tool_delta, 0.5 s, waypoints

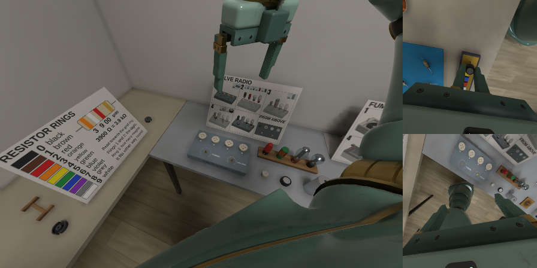R 90 146 281, 0 100 0, 91 0 41, 110. L -578 542 -224, 0 100 0, 94 0 -35, 20. Base. Camera 609, 0 77 64, 100 0 0

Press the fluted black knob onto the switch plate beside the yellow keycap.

R500500500 L500499514500500500480
